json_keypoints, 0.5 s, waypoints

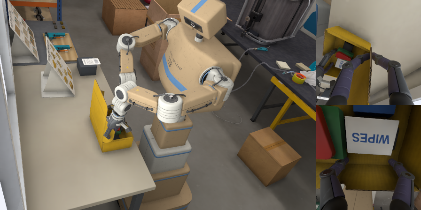R 338 -41 818, 7 0 -100, 5 -100 0, 99, tips 0 -57 146, 0 59 146. L 447 166 949, 8 -13 -99, 82 57 -1, 0, tips 0 12 146, 0 -1 144. Base. Camera 772 1043 1942, -41 -67 -62, -91 36 21
{"right": {"points": [329.0, -41.1, 937.5, 334.5, 18.6, 817.7, 341.0, -100.4, 817.9], "thumb": [0.0, -57.0, 146.2], "index": [0.0, 58.8, 146.4]}, "left": {"points": [438.0, 182.3, 1067.8, 455.4, 171.9, 949.1, 439.0, 160.5, 949.4], "thumb": [0.0, 12.2, 145.8], "index": [0.0, -1.1, 143.6]}, "base": [0.0, 0.0, 0.000]}

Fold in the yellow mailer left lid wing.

{"right": {"points": [328.3, -42.3, 925.3, 333.9, 17.1, 805.5, 340.4, -101.3, 805.7], "thumb": [0.0, -60.1, 146.6], "index": [0.0, 53.8, 148.5]}, "left": {"points": [397.2, 139.6, 1066.6, 431.5, 131.5, 951.4, 417.4, 117.4, 949.9], "thumb": [0.0, 12.1, 145.3], "index": [0.0, -0.9, 143.0]}}
